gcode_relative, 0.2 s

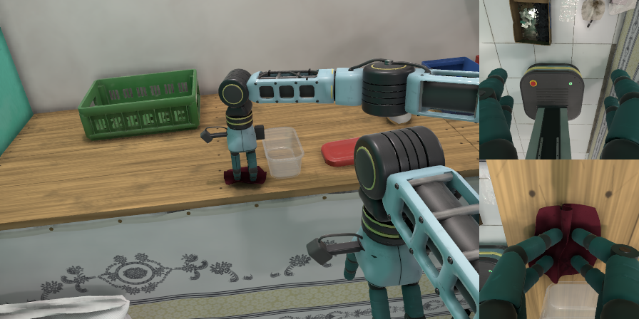R 549 -548 15, 1 0 -100, 2 -100 0, 9, tips 19 -4 131, 19 22 131, -19 22 131, -19 -15 131. L 408 -45 121, 0 0 -100, 0 -100 0, 112, tips 19 66 131, 19 -66 131, -19 -66 131, -19 66 131. Camera 571 305 581, -1 -85 -52, -99 7 -9

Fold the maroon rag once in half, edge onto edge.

T1 G91 G1 X0.0 Y0.0 Z0.0 A0.0 B0.0 C0.0 S2.1
T1 M100 (thumb) -0.1 3.5 -2.7
T1 M100 (index) 0.0 -9.4 -2.6
T1 M100 (middle) 0.0 -8.7 -2.6
T1 M100 (ring) 0.0 9.4 -3.9
